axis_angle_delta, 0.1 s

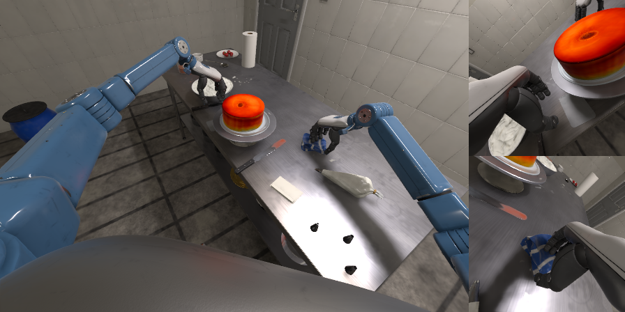R 850 -236 23, -1 -2 -100, 79 61 -2, 68, tips 22 21 176, 29 110 177, 6 111 177, -18 109 173, -39 112 155. L 948 332 131, 0 0 -100, -61 79 0, 60, tips 21 -26 176, 30 -107 178, 6 -107 178, -18 -108 173, -40 -111 155. Camera 136 19 654, 65 16 -75, 23 -97 0

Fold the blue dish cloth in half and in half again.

right position: -0.2 -0.1 -0.4; rotation: -0.57 0.82 -0.01 0.5; gripper: 7.6; thumb: -0.1 0.0 0.0; index: 0.1 0.8 0.0; middle: -0.1 0.7 0.0; ring: 0.0 0.2 0.0; little: 0.0 0.2 0.0
left position: 0.0 0.0 0.0; gripper: 6.1; thumb: 0.0 0.0 0.0; index: 0.0 0.0 0.0; middle: 0.0 0.0 0.0; ring: 0.0 -0.1 0.0; little: 0.0 0.0 0.0
